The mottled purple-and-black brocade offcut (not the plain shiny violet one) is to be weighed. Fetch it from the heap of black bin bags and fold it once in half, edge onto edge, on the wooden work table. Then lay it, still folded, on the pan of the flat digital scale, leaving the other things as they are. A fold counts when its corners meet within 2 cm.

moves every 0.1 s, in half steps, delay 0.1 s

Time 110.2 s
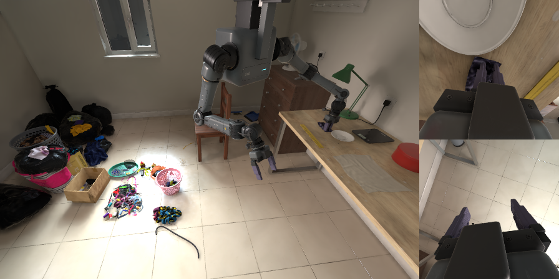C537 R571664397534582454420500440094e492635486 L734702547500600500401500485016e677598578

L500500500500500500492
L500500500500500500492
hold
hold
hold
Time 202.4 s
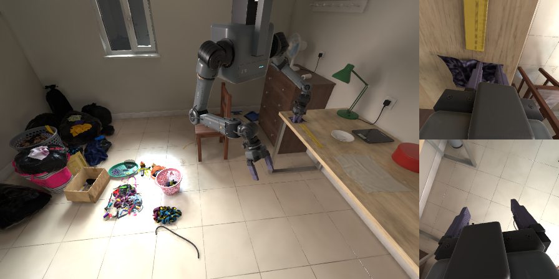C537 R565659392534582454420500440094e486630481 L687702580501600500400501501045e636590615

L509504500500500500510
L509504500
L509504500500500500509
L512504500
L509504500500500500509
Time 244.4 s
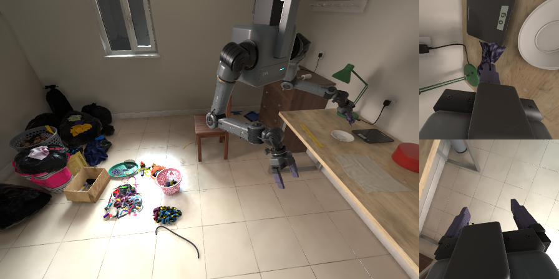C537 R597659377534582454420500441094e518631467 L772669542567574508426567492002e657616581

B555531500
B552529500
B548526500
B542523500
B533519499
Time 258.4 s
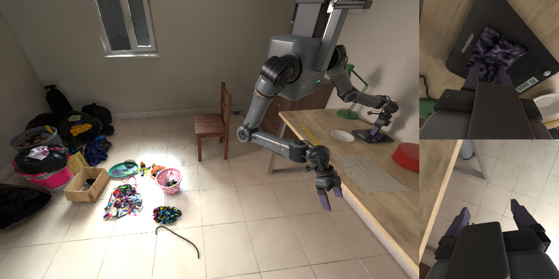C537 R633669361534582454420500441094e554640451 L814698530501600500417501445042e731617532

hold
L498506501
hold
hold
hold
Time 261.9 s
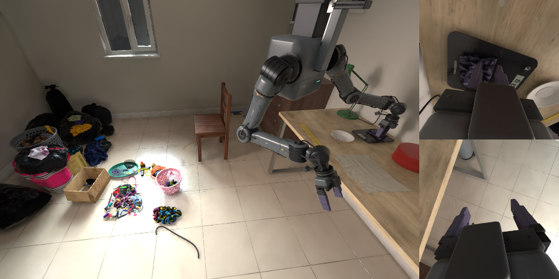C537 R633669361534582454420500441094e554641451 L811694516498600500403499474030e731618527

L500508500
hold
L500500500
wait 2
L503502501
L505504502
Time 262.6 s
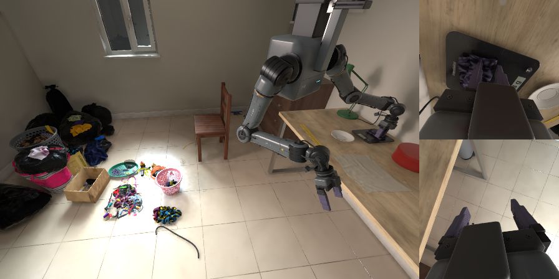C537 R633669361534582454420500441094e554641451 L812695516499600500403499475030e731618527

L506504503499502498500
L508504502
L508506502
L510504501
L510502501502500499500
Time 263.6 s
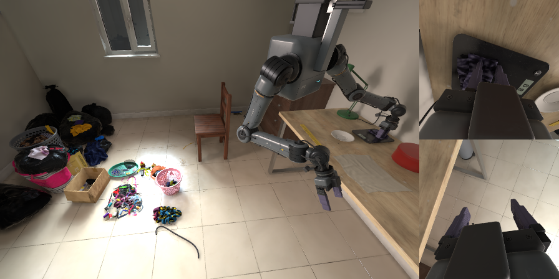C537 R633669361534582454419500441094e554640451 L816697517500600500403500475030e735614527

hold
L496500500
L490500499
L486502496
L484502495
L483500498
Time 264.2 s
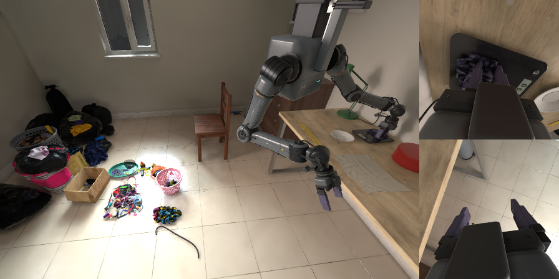C537 R633669361534582454419500441094e554641451 L813697517500600500403500475030e732617528

L483500498
L485502497
L485500497
L485500497
L487502498
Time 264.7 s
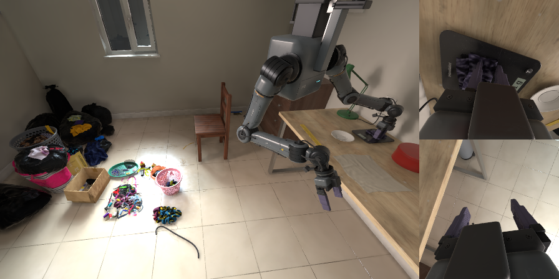C537 R633669361534582454419500441094e554641451 L809697516500600500403500475030e727621528

hold
hold
hold
L500488500
L500476500
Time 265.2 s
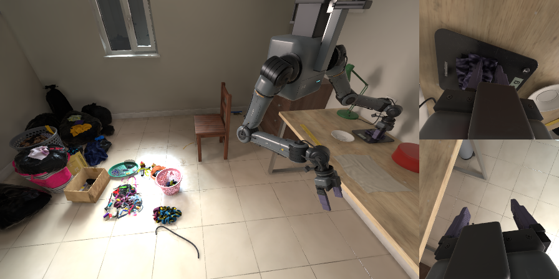C537 R633669361534582454420500441094e554641451 L808697516500600500403500475030e727622528

L501468497
L498464501500500500488
L490462508500504500500
L480466513498508501500
L468472520498512501500e476522472
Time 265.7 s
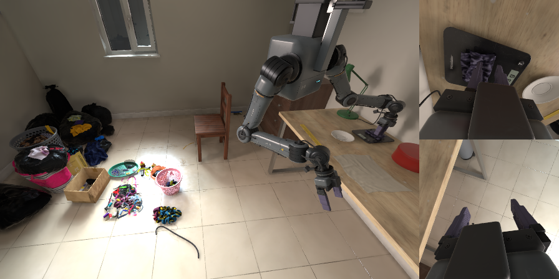C537 R633669361534582454419500441094e554640451 L806687517500600500403500477030e724624524

L459480525501514502500e468526463
L461486524501514502500e469524465
L469490519501510502500e475518471
L485494510501506502500
hold
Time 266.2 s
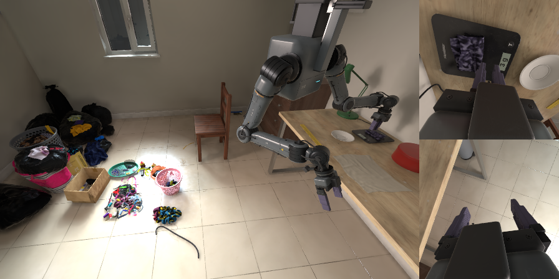C537 R633669361534582454419500441094e554641451 L797683523500600499401500488018e717630516

L501498502500500500500
hold
hold
hold
L507508496500500500506
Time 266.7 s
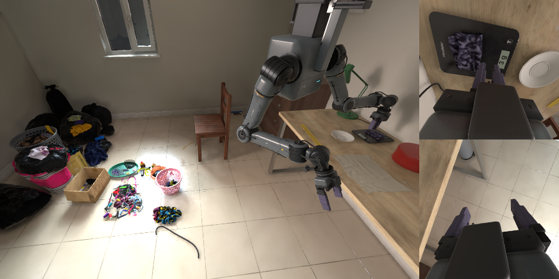C537 R633669361534582454419500441094e554641451 L797683523500600500401500489018e717629516

L515516494
L522524495
L525528495502500499500
L522530495
L516530496
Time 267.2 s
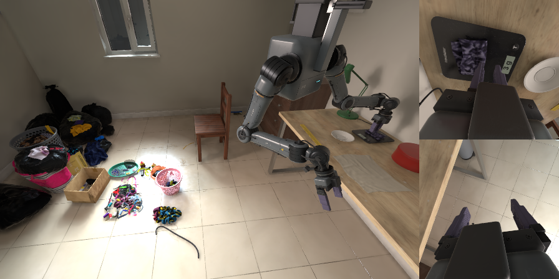C537 R633669361534582454420500441094e554641451 L802688522500600501401500489024e721627525

L510528497
L504526500
L500522500
L498518501
L500512500
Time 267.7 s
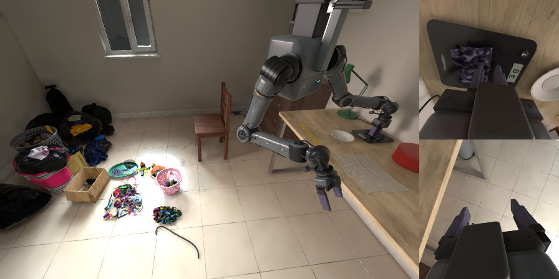C537 R633669361534582454420500441094e554641451 L804696521500600500401500488024e722625529

L500510500
hold
L500502500
hold
hold
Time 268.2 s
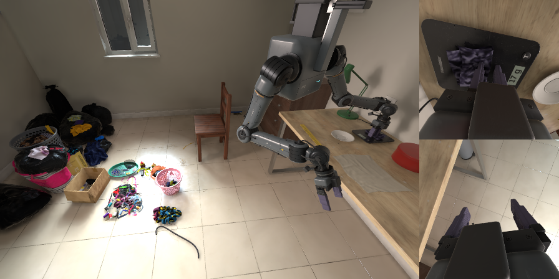C537 R633669361534582454419500441094e554641451 L804697521500600500401500488024e722625529

hold
L500502500
L500504500
L500506500
L500506500500500500494
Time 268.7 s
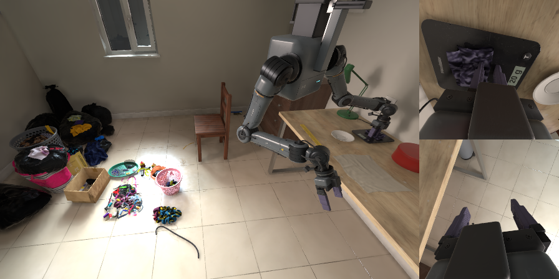C537 R633669361534582454420500441094e554640451 L804698521500600500401500488024e722625530

L500508500
L503506501500500500488
L503506501
L502506499501500502496
L503506501
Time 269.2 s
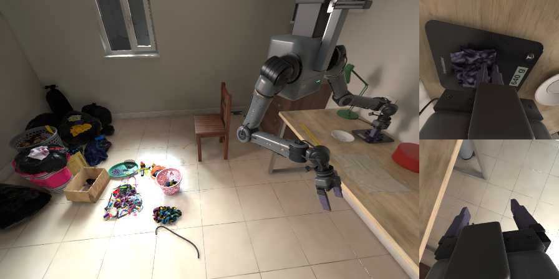C537 R633669361534582454420500441094e554640451 L805698521501600500401501489007e724624530

L503508501498500501495
L504506500
L503506501
hold
hold
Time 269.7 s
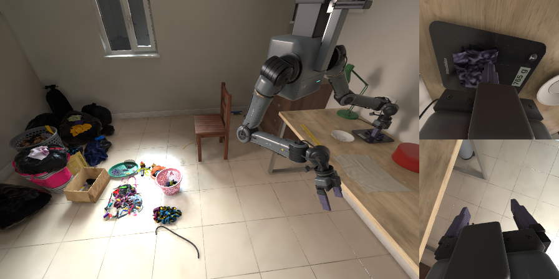C537 R633669361534582454420500441094e554641451 L807698522500600500401500489000e725623530

hold
hold
hold
hold
L497508499
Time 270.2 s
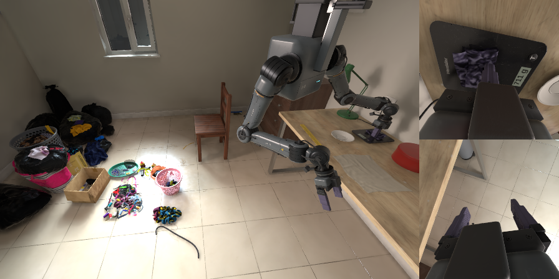C537 R633669361534582454420500441094e554641451 L807698522500600500401500489000e725623530

L497508499500500500509
hold
L497506499
hold
hold
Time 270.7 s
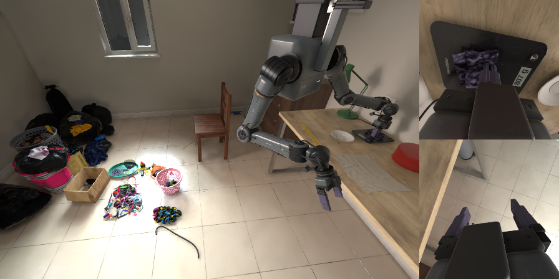C537 R633669361534582454420500441094e554641451 L807698522500600500401500489007e725623530

hold
L497508499501500502508
hold
hold
hold
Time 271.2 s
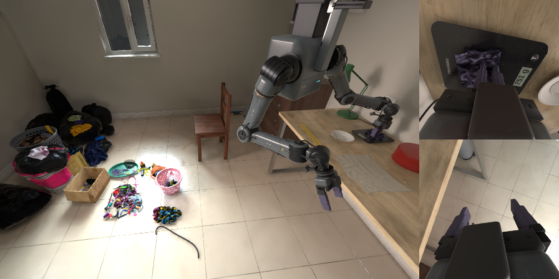C537 R633669361534582454420500441094e554640451 L808698522500600500401500489015e726622530

L495508498500500500507
hold
hold
hold
L496510497501500502508
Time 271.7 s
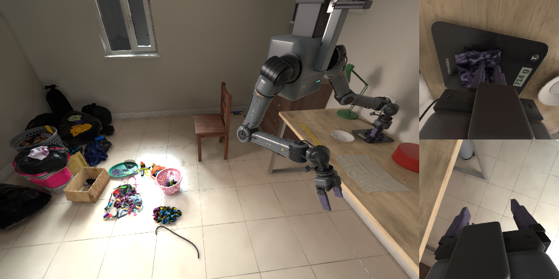C537 R633669361534582454420500441094e554641451 L808698522501600500401501489021e725622530

hold
L495508498
hold
L496508500500500500507
hold
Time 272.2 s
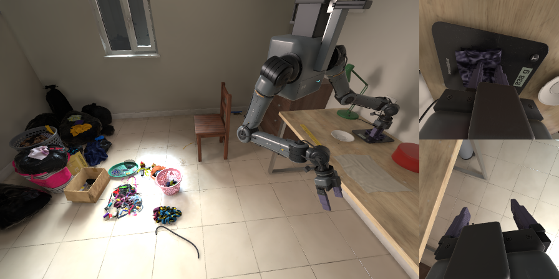C537 R633669361534582454420500441094e554641451 L808698522500600501401500489034e726622530

L495510498
hold
L495508498
hold
hold
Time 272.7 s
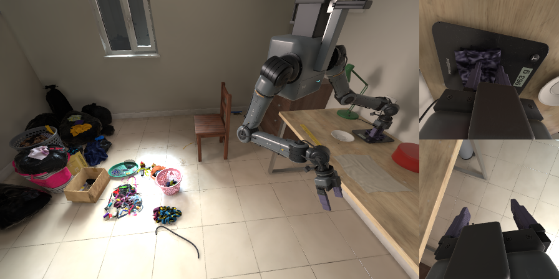C537 R633669361534582454419500441094e554641451 L808698522501600501401501489035e726622530

hold
hold
hold
L497494499
L496486500
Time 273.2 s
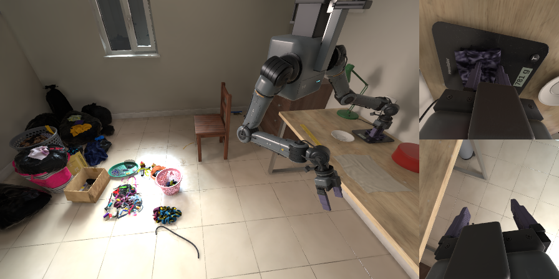C537 R633669361534582454420500441094e554641451 L808698522500600501401500489036e726622530

L500474500
L499464498498500501490
L488460500498500501488
L474466503
L461474503
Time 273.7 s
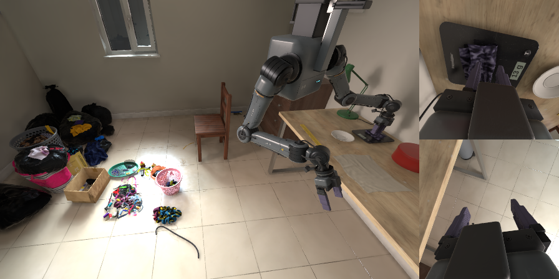C537 R633669361534582454419500441094e554641451 L806689522500600500401500489035e723625526

L452478504
L456482504
L465488503499500503500e471520456
L480494502
hold
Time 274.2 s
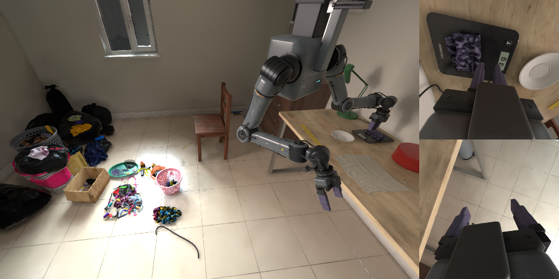C537 R633669361534582454419500441094e554641451 L795684523500600499401500489024e715631515

L500500500
hold
hold
hold
hold
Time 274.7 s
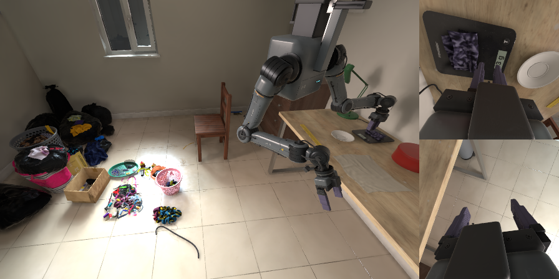C537 R633669361534582454419500441094e554641451 L795684523499600499401499489024e715631515

L510504497501500497504
L519510494502500495500
L527516494502500492500
L530518492501500490500
L532522491501500490500
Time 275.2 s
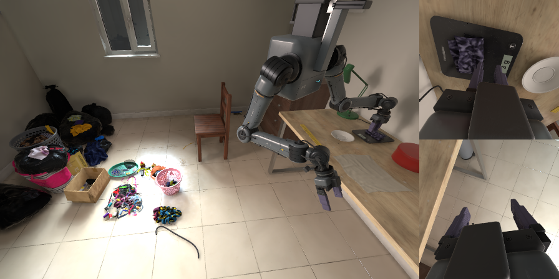C537 R633669361534582454420500441094e554641451 L800687521505600501401505489028e716630523

L529524491501500490500
L520522496501500493500
L510522497
L502522499499500498500
L500520500
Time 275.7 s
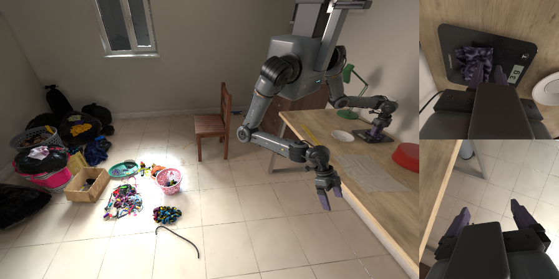C537 R633669361534582454420500441094e554641451 L805693520510600502401510489028e717629530

L500518500
L500516500
L500512500
L500508500
L500504500
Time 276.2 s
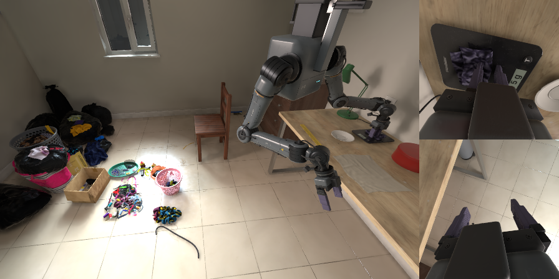C537 R633669361534582454420500441094e554641451 L805697520510600501401510489028e717628532

hold
hold
L500502500
L500504500
L500508500
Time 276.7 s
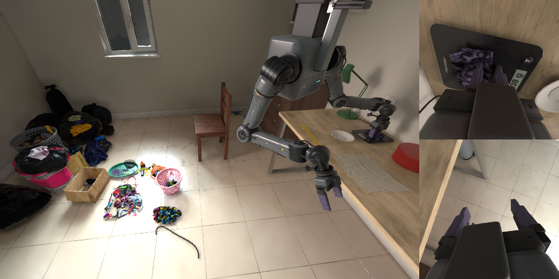C537 R633669361534582454420500441094e554641451 L805697520510600501401510489028e717628532

hold
hold
L500506500
L501504502501500497494
L503504501
